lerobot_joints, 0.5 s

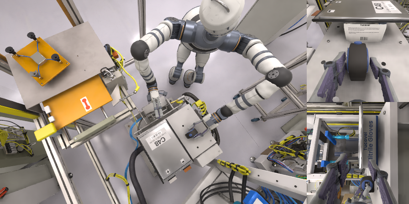R joints 155 24 5 120 -44 85 74, 578 -175 81, 91 42 0, 0 0 -100, 45. L joints 161 16 20 101 -49 27 -4, 624 64 36, 63 -58 -52, -68 -73 0, 52. Torso joints 138. Camera 753 -206 899, -29 -2 -96, -22 97 5
{"right_j1.pos": 155.4, "right_j2.pos": 24.3, "right_j3.pos": 5.3, "right_j4.pos": 119.6, "right_j5.pos": -43.7, "right_j6.pos": 84.8, "right_j7.pos": 74.5, "right_grip.pos": 38, "left_j1.pos": 160.8, "left_j2.pos": 16.4, "left_j3.pos": 20.0, "left_j4.pos": 101.5, "left_j5.pos": -48.6, "left_j6.pos": 27.2, "left_j7.pos": -3.8, "left_grip.pos": 43, "t1.pos": 137.9}

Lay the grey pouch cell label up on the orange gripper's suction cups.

{"right_j1.pos": 153.6, "right_j2.pos": 23.3, "right_j3.pos": 7.0, "right_j4.pos": 113.0, "right_j5.pos": -42.9, "right_j6.pos": 81.0, "right_j7.pos": 77.4, "right_grip.pos": 38, "left_j1.pos": 161.0, "left_j2.pos": 16.7, "left_j3.pos": 20.0, "left_j4.pos": 101.8, "left_j5.pos": -48.9, "left_j6.pos": 27.0, "left_j7.pos": -3.7, "left_grip.pos": 45, "t1.pos": 138.0}
